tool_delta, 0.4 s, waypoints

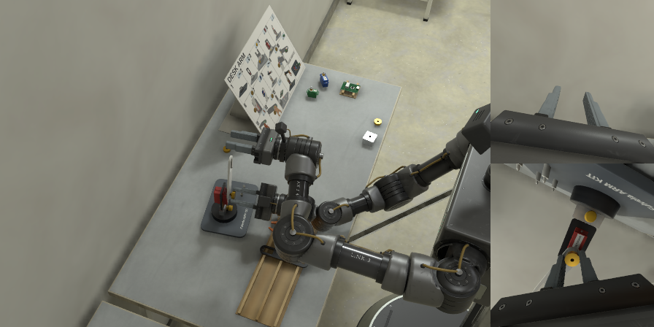R -83 1540 1098, -97 -3 24, -22 58 -78, 26. L -79 1277 1100, -97 -4 24, 22 25 94, 44. Base. Camera 1657, -3 78 62, 100 3 0

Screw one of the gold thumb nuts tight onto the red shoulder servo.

R501501500500500500515 L500500500 B500500500
